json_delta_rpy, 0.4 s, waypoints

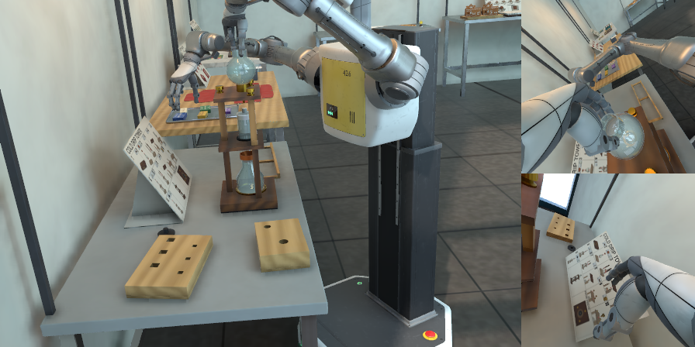R 441 -520 316, 0 0 -100, 92 39 0, 89, tips 10 -1 133, 26 104 135, 7 104 135, -11 44 71. L 333 -259 511, 1 -1 -100, 19 98 -1, 39, tips 14 -22 134, 26 -77 135, 7 -78 135, -11 -46 60. Base. Camera 1035 1279 727, -41 -84 -35, -89 46 -7

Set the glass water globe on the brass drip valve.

{"right": {"position": {"x": 0.1, "y": -0.3, "z": -0.3}, "thumb": {"thumb_x": 0.2, "thumb_y": 0.0, "thumb_z": 0.0}, "index": {"index_x": 0.4, "index_y": 0.0, "index_z": 0.0}, "middle": {"middle_x": -0.1, "middle_y": 0.4, "middle_z": -0.1}, "ring": {"ring_x": 0.0, "ring_y": 0.0, "ring_z": 0.1}}, "left": {"position": {"x": 0.3, "y": -1.0, "z": 1.2}, "rotation": {"roll": 0.0, "pitch": 0.1, "yaw": 0.0}, "grip": 0.40, "thumb": {"thumb_x": 0.0, "thumb_y": 1.1, "thumb_z": 0.0}, "index": {"index_x": 0.0, "index_y": -1.1, "index_z": 0.0}, "middle": {"middle_x": 0.0, "middle_y": -1.0, "middle_z": -0.1}, "ring": {"ring_x": 0.0, "ring_y": -0.1, "ring_z": 0.0}}, "base": {"forward": 0.0, "left": -0.1, "turn_left": 0.0}}
